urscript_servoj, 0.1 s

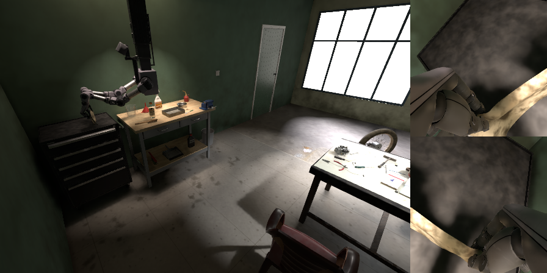R joints 59 -18 47 -12 -99 12, 643 -95 333, -48 0 -88, 88 -1 -48, 0, tips 15 36 125, 21 51 126, 5 49 126, -12 42 59, -28 39 54. L joints 53 -18 58 -14 -98 10, 641 103 332, -39 0 -92, -92 0 39, 0, tips 14 -37 126, 21 -51 126, 5 -50 126, -12 -42 59, -27 -39 54. Torso joints 563. Base. Camera 317 2194 1037, -38 -80 -47, -90 43 0
servoj([1.0275, -0.3090, 0.8204, -0.2010, -1.7252, 0.2137]) # right
rq_move(255) # right
set_thumb([0.015, 0.036, 0.125]) # right
set_index([0.021, 0.051, 0.126]) # right
set_middle([0.005, 0.049, 0.126]) # right
set_ring([-0.012, 0.042, 0.059]) # right
set_little([-0.028, 0.039, 0.054]) # right
servoj([0.9214, -0.3187, 1.0176, -0.2499, -1.7125, 0.1705]) # left
rq_move(255) # left
set_thumb([0.014, -0.037, 0.126]) # left
set_index([0.021, -0.051, 0.126]) # left
set_middle([0.005, -0.050, 0.126]) # left
set_ring([-0.012, -0.042, 0.059]) # left
set_little([-0.027, -0.039, 0.054]) # left
set_torso([0.563])
set_base([0.000, 0.000, 0.0000])

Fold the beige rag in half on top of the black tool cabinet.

rq_move(254) # right
set_thumb([0.016, 0.046, 0.122]) # right
set_index([0.021, 0.045, 0.124]) # right
set_middle([0.005, 0.045, 0.124]) # right
set_little([-0.027, 0.039, 0.054]) # right
rq_move(254) # left
set_thumb([0.015, -0.050, 0.122]) # left
set_index([0.021, -0.047, 0.124]) # left
set_middle([0.005, -0.045, 0.123]) # left
set_ring([-0.011, -0.041, 0.059]) # left
